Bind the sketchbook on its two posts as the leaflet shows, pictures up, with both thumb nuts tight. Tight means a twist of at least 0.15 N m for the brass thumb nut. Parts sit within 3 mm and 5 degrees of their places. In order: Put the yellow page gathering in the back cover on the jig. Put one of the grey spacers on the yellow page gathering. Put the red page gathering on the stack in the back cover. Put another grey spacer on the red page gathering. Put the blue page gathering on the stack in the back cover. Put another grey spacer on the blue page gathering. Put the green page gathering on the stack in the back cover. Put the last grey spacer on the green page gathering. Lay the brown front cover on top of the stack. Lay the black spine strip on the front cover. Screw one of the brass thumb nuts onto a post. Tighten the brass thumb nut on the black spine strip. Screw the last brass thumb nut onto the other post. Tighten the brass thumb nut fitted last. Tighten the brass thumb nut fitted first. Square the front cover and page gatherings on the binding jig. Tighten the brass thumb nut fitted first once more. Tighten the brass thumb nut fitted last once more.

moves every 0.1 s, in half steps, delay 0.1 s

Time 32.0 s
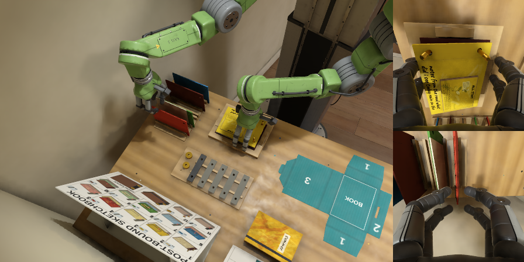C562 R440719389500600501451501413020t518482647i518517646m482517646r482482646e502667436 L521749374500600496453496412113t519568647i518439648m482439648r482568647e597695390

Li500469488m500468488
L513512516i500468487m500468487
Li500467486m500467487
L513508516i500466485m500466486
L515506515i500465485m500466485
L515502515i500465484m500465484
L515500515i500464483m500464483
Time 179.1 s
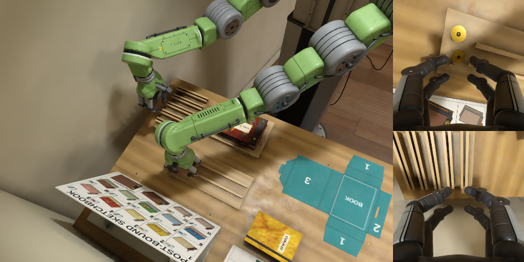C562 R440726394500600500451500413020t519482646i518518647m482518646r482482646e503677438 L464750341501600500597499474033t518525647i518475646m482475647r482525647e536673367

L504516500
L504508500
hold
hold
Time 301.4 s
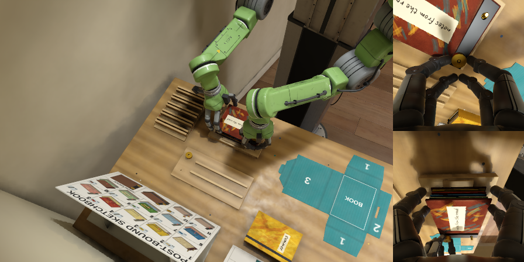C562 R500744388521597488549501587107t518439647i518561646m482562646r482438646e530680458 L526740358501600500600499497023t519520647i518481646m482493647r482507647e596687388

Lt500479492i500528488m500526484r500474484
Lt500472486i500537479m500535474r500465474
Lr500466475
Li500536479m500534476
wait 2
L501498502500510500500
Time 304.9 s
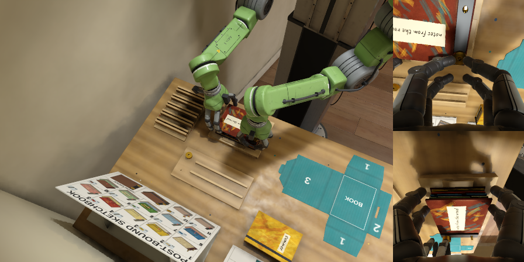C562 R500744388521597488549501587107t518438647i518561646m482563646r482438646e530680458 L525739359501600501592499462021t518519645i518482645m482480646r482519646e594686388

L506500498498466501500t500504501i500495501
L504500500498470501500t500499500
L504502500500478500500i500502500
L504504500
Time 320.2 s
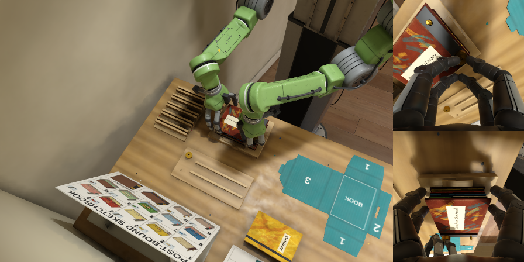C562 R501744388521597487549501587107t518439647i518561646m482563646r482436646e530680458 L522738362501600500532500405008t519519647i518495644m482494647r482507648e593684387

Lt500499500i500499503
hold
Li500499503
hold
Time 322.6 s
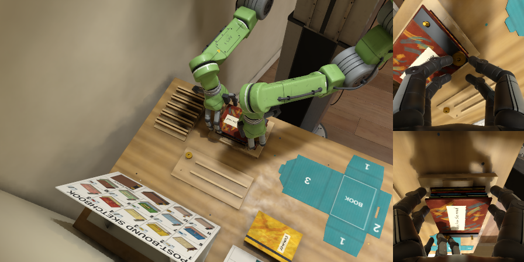C562 R500744388521597488549501587107t518439647i518561646m482563646r482437646e530680458 L522739362502600500532499405028t518524647i518480646m482478647r482523647e593684388

Lm500498500
L502498499499490503500i500499500
L504498498498478501500
L505498496500460500500
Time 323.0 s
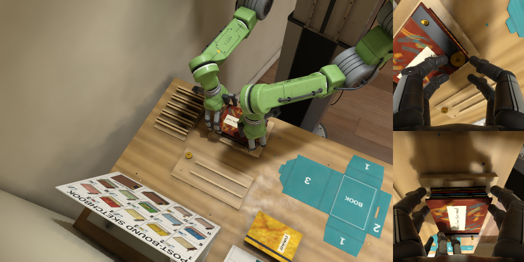C562 R500744388521597488549501587107t518439647i518561646m482562646r482438646e530680458 L522739361501600499536499407034t518525647i518474647m482475647r482525647e594684388

L504498494500444500500
L504500494500434500500
L508500492500432500500
L510500494500432500500
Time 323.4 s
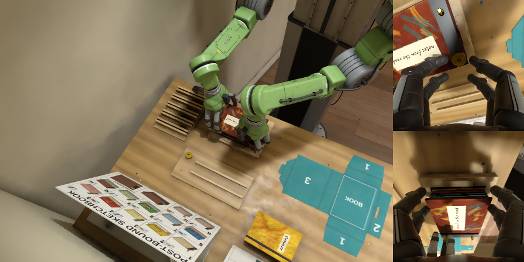C562 R500744388521597488549501587107t518439647i518561646m482562646r482438646e530680458 L523739360501600500569499428034t518525647i518474647m482475647r482525647e594685388

L510498494498434501500
L512500497498442501500
L508500499500456500500
L507502501500474500500i500501500
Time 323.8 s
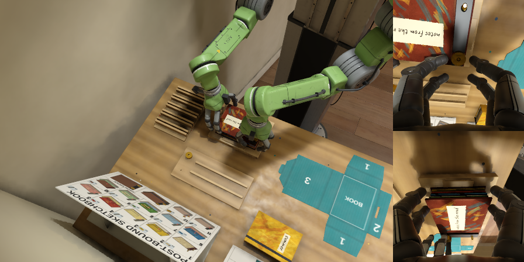C562 R500744388521597488549501587107t518438647i518561646m482563646r482437646e530680458 L525739359501600500593499464034t518525647i518474647m482475647r482525647e595686388

L503504501500488500500
hold
hold
hold
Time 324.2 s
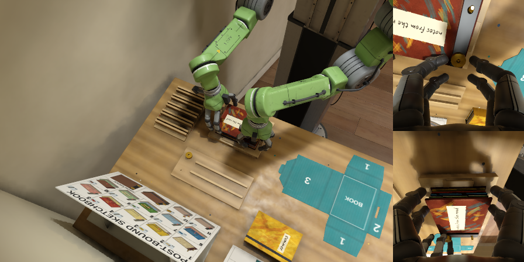C562 R500744388521597488549501587107t518439647i518561646m482563646r482437646e530680458 L525740359501600500596499472034t518525647i518475647m482475647r482525647e595686388

hold
hold
hold
hold
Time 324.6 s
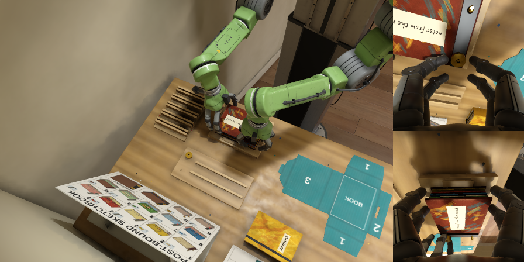C562 R500744388521597488549501587107t518439647i518561646m482563646r482437646e530680458 L525740359501600500596499472034t518525647i518475647m482475647r482525647e595686388

hold
Lt500498500i500502500m500502500r500498500
Lt500494500i500505500m500506500r500495500
Li500505500r500495500
Lt500494500i500505500m500506500r500495500
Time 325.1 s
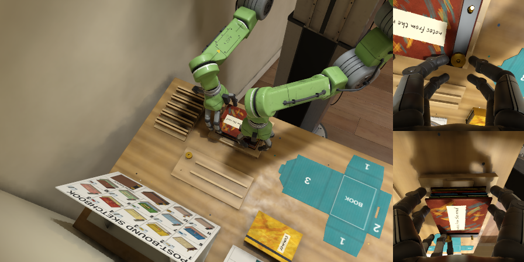C562 R500744388521597488549501587107t518439647i518561646m482562646r482438646e530680458 L525740359501600500596499472029t518522647i518477647m482477647r482523647e595686388

Lt500494500i500505500m500506500r500495500
Lt500494500i500505500m500506500r500495500
Lt500500499i500501500m500506500r500495500
Lm500506500r500495500
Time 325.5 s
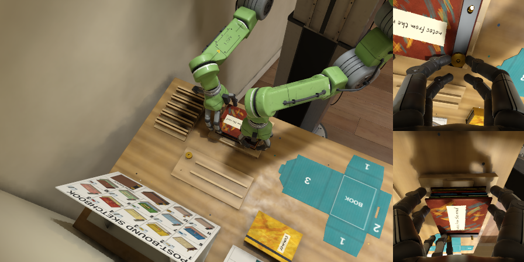C562 R500744388521597488549501587107t518439647i518561646m482562646r482438646e530680458 L525740359501600500596499472020t518517648i518481647m482484647r482517647e595686388

Lt500500499i500500499m500506500r500495500
Lm500506500r500495500
Lm500506500r500495500
Lr500495500
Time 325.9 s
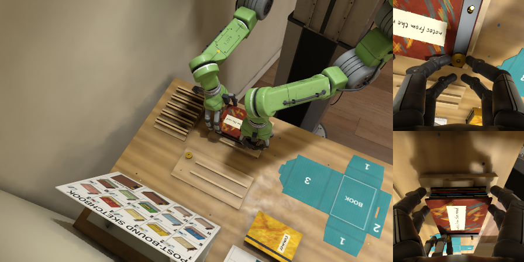C562 R500744388521597488549501587107t518439647i518561646m482562646r482437646e530680458 L525740359501600500596499472021t518518647i518481647m482491647r482511647e595686388

Lm500503499r500494500
Lt500495498i500507498m500508496r500493497
Lt500488496i500517494m500518491r500484492
Lt500482493i500525489m500526485r500476486
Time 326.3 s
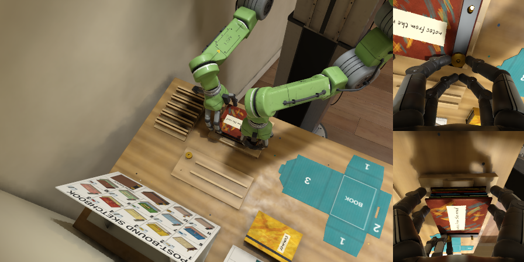C562 R500744388521597488549501587107t518439647i518561646m482562646r482438646e530680458 L525740359501600500596499472019t518517646i518482646m482494647r482507647e595686388

Lt500482492i500526488m500526484r500476485
Lm500524485r500476486
hold
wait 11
L495500504500544500500
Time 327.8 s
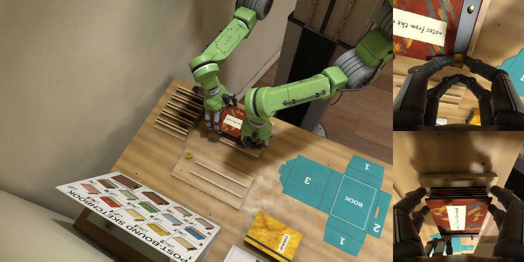C562 R500744388521597488549501587107t518439647i518561646m482562646r482438646e530680458 L525740359501600500596499472012t518513645i518485645m482498646r482505646e595686388

L490500506500582500500
L492500506500568500500
hold
L503500501500506500500
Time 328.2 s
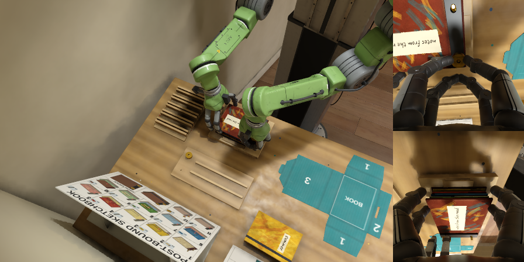C562 R500744388521597488549501587107t518439647i518561646m482562646r482438646e530680458 L523740360501600500579499439011t519513645i518486645m482498645r482505646e594686388

Li500521490
hold
hold
hold
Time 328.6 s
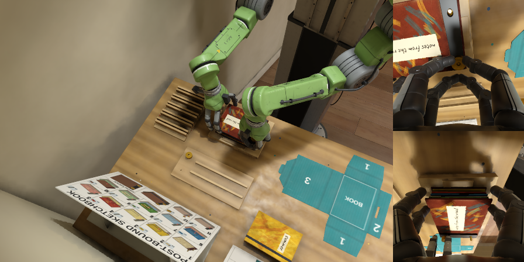C562 R500744388521597488549501587107t518439647i518561646m482563646r482437646e530680458 L524740360502600500577499436008t519512645i518488644m482498645r482506646e594686388

Lm500522487
Lt500495499i500511496m500518490r500475487
Lt500507504i500492505m500492505r500492497
Lt500503504i500495506r500491497
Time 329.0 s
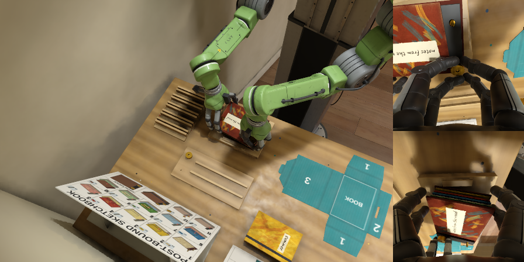C562 R501744388521597487549501587107t518439647i518561646m482563646r482436646e530680458 L524740360501600500577499436000t519508643i518495641m482506641r482513650e594686388

hold
Lt500497501i500499503
Lt500495500i500500502
Lt500494500i500501502
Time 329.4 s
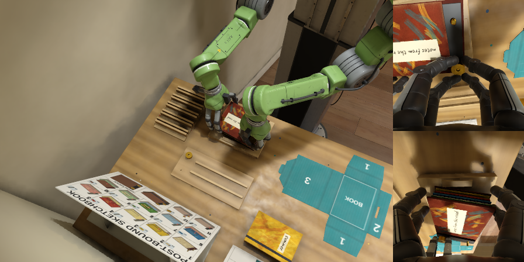C562 R501744388521597487549501587107t518439647i518561646m482564646r482436646e530680459 L524740360502600501577499436002t518511647i518493644m482498646r482513650e594685388

Lt500493499
hold
Li500502502
Rt500494500i500506500m500503501r500496501 Lt500500499i500497502m500493501r500498497
Rt500488500i500512500m500509501r500491501 Li500497501
Rt500490500i500510500 Lt500501499
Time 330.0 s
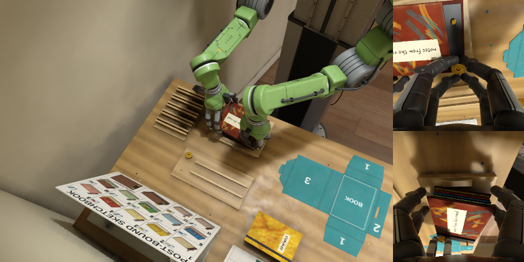C562 R501744388521597487549501587110t518437647i518563647m482565646r482435646e530680459 L524739361502600501577499436000t518509648i518493646m482496646r482512649e594685388

Lm500497500
hold
hold
hold
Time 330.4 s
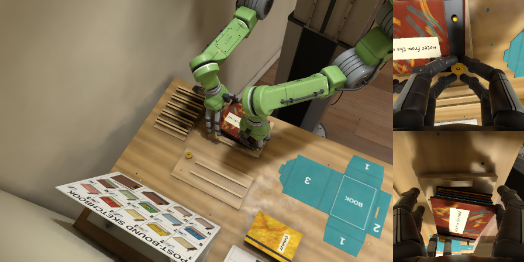C562 R501744388521597488549501587126t518427647i518573646m482574646r482427647e530680458 L524740360502600500577499436004t519511647i518490646m482490647r482510647e594686388

hold
Rm500499500 Li500499502
Li500498502
R500498500 L501502497t500498499
Rm500499500 L504504498
R500496500 L503502501
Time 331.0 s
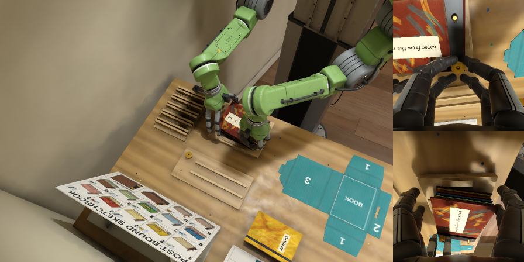C562 R501744388521597488549501587126t518427647i518573646m482573646r482427647e530680458 L524740360501600500577499436004t519511647i518491646m482490647r482510647e594686388

R500496500 L503502503i500498502
R502494499m500499501 L504502505t499498499
R502494499 L507502506i500497502
L508502508
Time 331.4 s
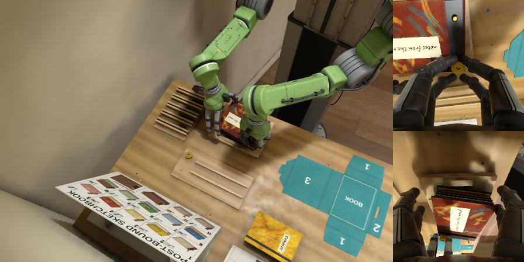C562 R501743388521597488549501587126t518427647i518573646m482574646r482427647e530680459 L524740360501600500577499436003t518511647i518491647m482490647r482510647e595686388

R500496500m500498501 L508502508
R500496500m500497501 L507502506t500498499i500497501
R500494500 L508502508
L508502508i500497501
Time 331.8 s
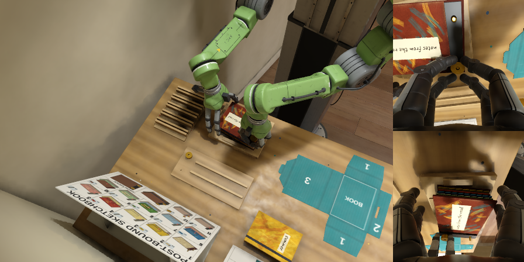C562 R500742388521597488549501587126t518427647i518573646m482574646r482427647e530680458 L525739361501600500577499436003t518510646i518490647m482490647r482510647e596686388

R501496502m500497501 L509502507t500498500i500497501
R501498502 L508502508
R500498500m500497501 L507502506
R502498499m500497501 L504502505t500501500
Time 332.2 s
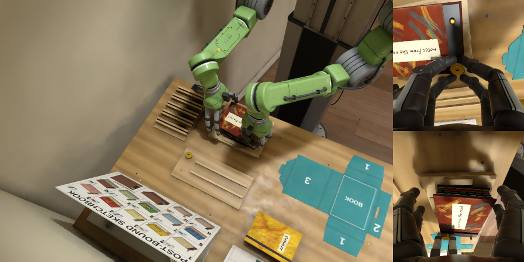C562 R500742388521597488549501587126t518427647i518573646m482573647r482427647e530680458 L526739362501600500577499436002t518508646i518490647m482490647r482510647e597686389

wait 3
R501500502
R502500504
R505500507
R506500508 Li500498501
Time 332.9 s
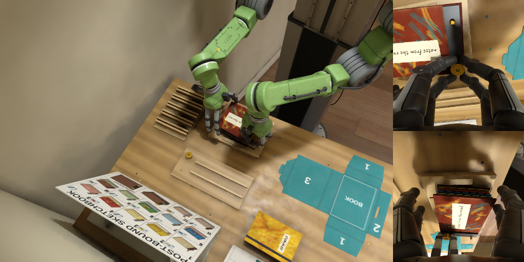C562 R500742388521597488549501587126t518427647i518573646m482572647r482427647e530680458 L526739362501600500577499436004t518510646i518490646m482490647r482510647e597686389

R505502507m500500499 Li500499501
R504504505m500502499
R504506505
R503508503
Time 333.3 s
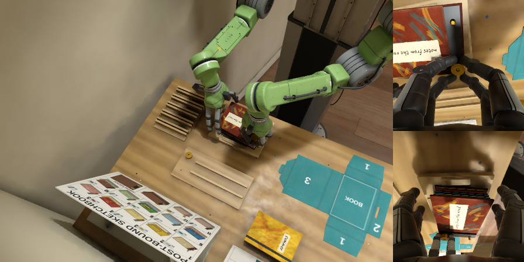C562 R501742389521597488549501587126t518427647i518573646m482571647r482427647e531680459 L526739363501600500577499436004t518510646i518490646m482490647r482510647e597686389

R503506501
R502504499
hold
hold
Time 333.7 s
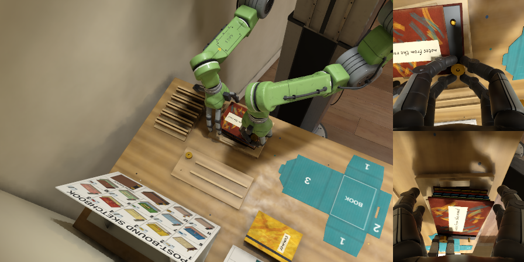C562 R501744389521597488549501587126t518427647i518573646m482573646r482427647e531680460 L526739363501600500577499436003t518510646i518490646m482490647r482510647e597686389

hold
Rt500506500i500494500m500494500r500505500
Rt500511500i500489500r500511500
Rt500506500i500495500m500495500
Ri500496500m500499500r500503499
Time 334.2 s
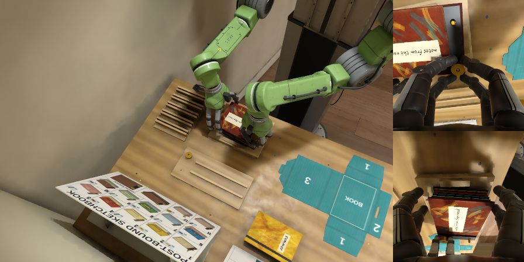C562 R501744389521597488549501587113t518435647i518565647m482568646r482435647e531680460 L526739363501600500577499436003t518510646i518490646m482490647r482510647e597686389

Rt500500499m500500501r500501500
Rt500501500
Rt500499500m500497500r500502500
Rt500505501i500489501m500487502r500511501
Rt500514502i500477502m500475503r500523501
Rt500521502i500469501m500466503r500532501
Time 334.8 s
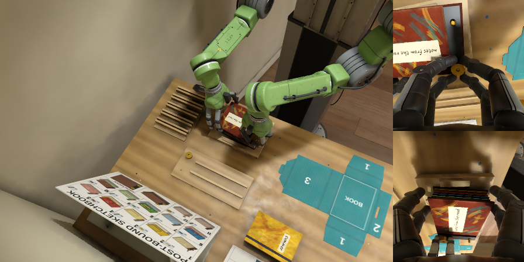C562 R501744389521597488549501587103t518438647i518557647m482566647r482439647e531680460 L526739363501600500577499436003t518510646i518490646m482490647r482510647e597686389

Rt500496499i500510499m500496500r500498500
Ri500520498m500496500r500497500 L504504500
R501500497m500495500r500497500
Rr500499500 L507504501
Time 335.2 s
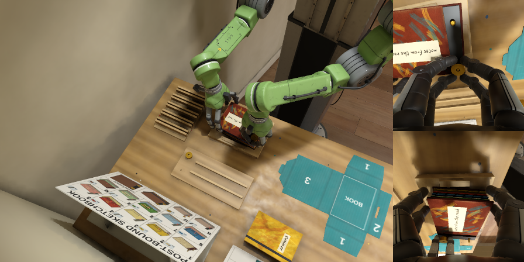C562 R501744389521597487549501587102t518439647i518558648m482565646r482437647e531680460 L526739363501600500577499436004t518510646i518490646m482490647r482510647e597686389

R498498494m500494500
R498498494r500501500
R498500494m500494501
R498500496r500502500 L504504500
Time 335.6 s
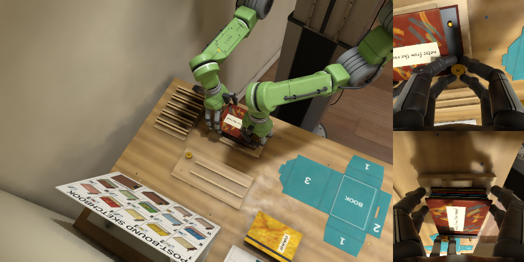C562 R501744388521597488549501587109t518438647i518562647m482563646r482436646e531680459 L526740363501600500577499436004t518510646i518490647m482490647r482510647e597686389

hold
R499500498 Li500500501
R499500498m500497501 L502498499i500501500
R499500498
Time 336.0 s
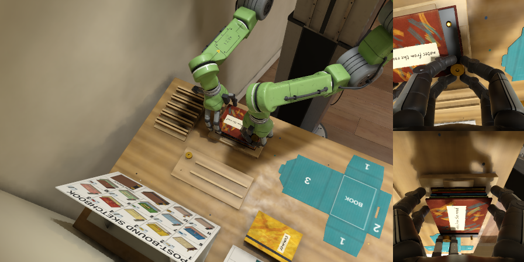C562 R500744388521597488549501587109t518437647i518562647m482562646r482437646e530680458 L526740362501600500577499436004t518510646i518489647m482490647r482510647e597686389

R499500498 L502498499i500501499
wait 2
Rm500496502
Rm500495502
L501500502
L500502504
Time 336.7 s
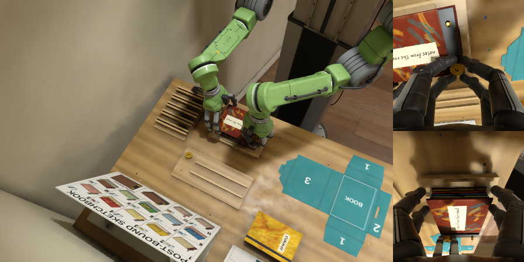C562 R500744387521597488549501587109t518437647i518562647m482564647r482437646e530680458 L527740362501600500577499437003t518510646i518490647m482490647r482510647e598686389

hold
Rm500496500
hold
Rm500497500
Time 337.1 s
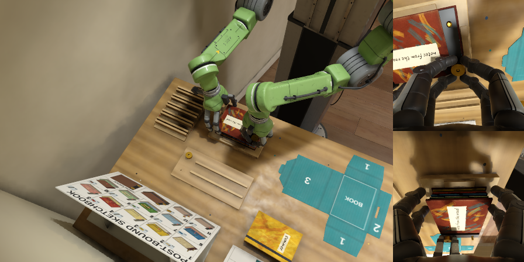C562 R500744387521597488549501587109t518437647i518562647m482563647r482436646e530680458 L526740363501600500577499437003t518510646i518490646m482490647r482510647e598686389

Rm500499500
hold
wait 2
Lt500493497i500507496m500508496r500492496
hold
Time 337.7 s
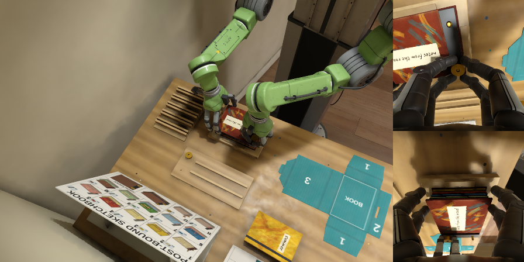C562 R500744387521597488549501587109t518437647i518562647m482562646r482437646e530680458 L526740363501600500577499437003t518510646i518490646m482490647r482510647e598686389

Lm500506497
hold
L501498502t500497499
Rm500500501
hold
hold
Rm500500499
Rm500500499
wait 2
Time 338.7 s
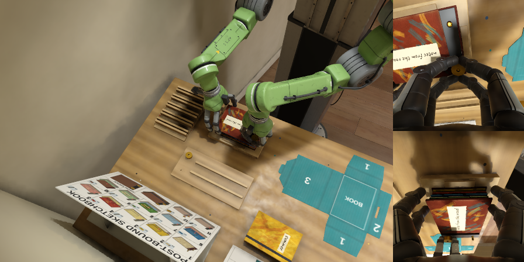C562 R500744387521597488549501587109t518437647i518562647m482563646r482437646e530680458 L526740363501600500577499437000t518505644i518493644m482494643r482506643e597686389

hold
hold
hold
hold
hold
Lt500492495i500510494m500509494r500491494
Lt500492495
Lt500492496i500509495
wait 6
L501502502501538502500
L500502500501572502500
L502502499500558500500
L503502501500524500500
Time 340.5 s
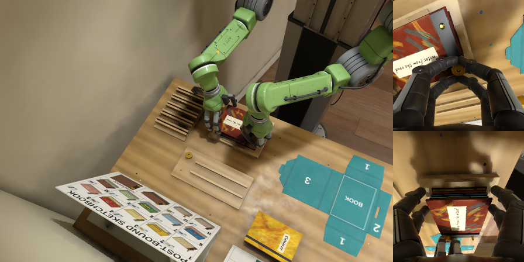C562 R500744387521597488549501587109t518437647i518562647m482563646r482437646e530680458 L526740363501600500560500420000t518504644i518492644m482494643r482506643e598686389

Lt500494497
hold
hold
hold
hold
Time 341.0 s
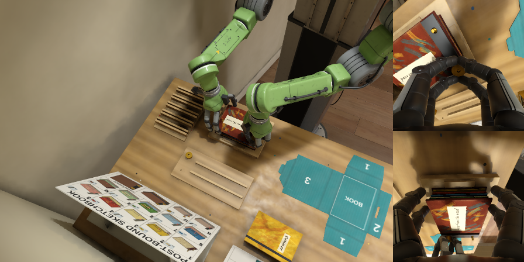C562 R500744387521597488549501587109t518437647i518562647m482563646r482437646e530680458 L526740363501600500551500414000t518504644i518492644m482494643r482506643e598685389

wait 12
L503506501
L501510502
L501510502
hold
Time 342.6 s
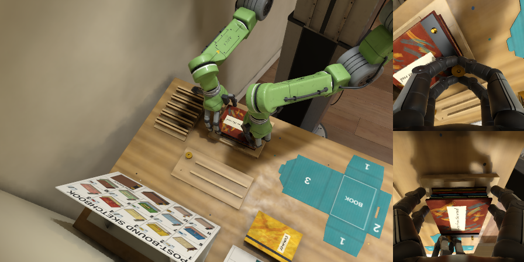C562 R500744387521597488549501587109t518437647i518562647m482563646r482437646e530680458 L526741363501600500551500414000t519504643i518492644m482494643r482506643e598685389

hold
hold
Rr500502501
hold
hold
hold
Rr500502500
hold
hold
Rr500502500
hold
hold
hold
Rr500503501
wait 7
L503508501
L502504499
L502498499
hold
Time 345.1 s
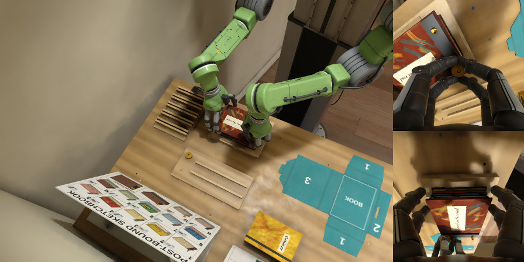C562 R500744387521597488549501587109t518437647i518562647m482563646r482437647e530680458 L526741363501600500551500414000t519504643i518492644m482494643r482506643e597686389

L502498499498506501500
L502498499498538501500
L503498501500574500500
Rm500499501r500501500 L501500502500594500500
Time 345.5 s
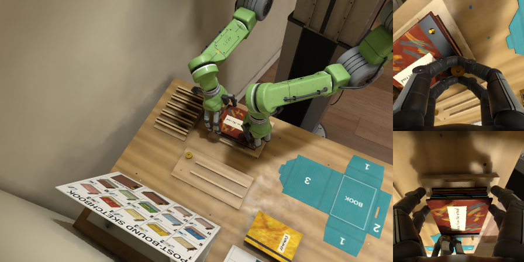C562 R500744387521597488549501587109t518437647i518562647m482563646r482438647e530680458 L526741362501600499543499410000t518503643i518494643m482496642r482504642e598685389

L501500502500596500500i500509496
L503500501500598500500m500507497
Rm500499500 L503498501500592500500i500509496m500506497
L502498504500560500500
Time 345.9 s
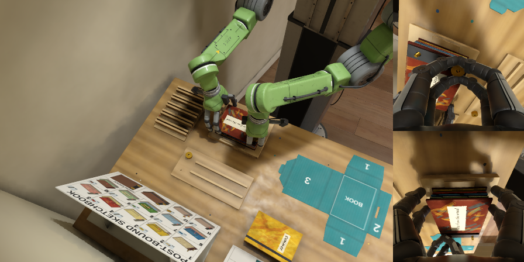C562 R500744387521597488549501587109t518437647i518562647m482563647r482438647e530680458 L526741362501600499477499403000t518502643i518494643m482497642r482505642e598684389

L502498504
Rr500500501 Lt500492496i500512493
Rr500499500 Lt500493496i500510494
Lt500494497i500508496r500493497
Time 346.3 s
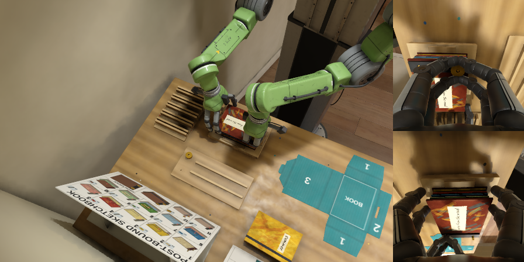C562 R500744387521597488549501587109t518437647i518562647m482563646r482438647e530680458 L526741362500600499452500412000t519503644i518495642m482496642r482505642e598684389

Lt500504502i500499502m500496503r500503502
Lt500525508i500474509m500472510r500527509
Lt500553507i500451508m500450508r500551508
Lt500559501i500440502m500441502r500558502
Lt500545494i500454495m500452496r500544495
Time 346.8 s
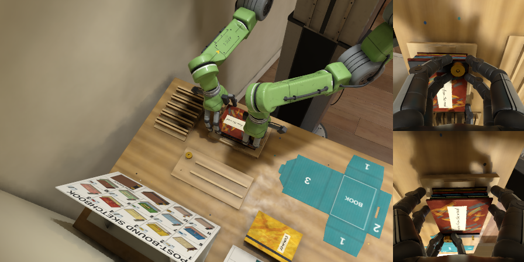C562 R500744387521597488549501587109t518437647i518562647m482563646r482438647e530680458 L526740362500600499452499412042t519530652i518472651m482474650r482530651e598684389

Lt500521494m500471494
Li500490497m500488496r500510497
hold
hold
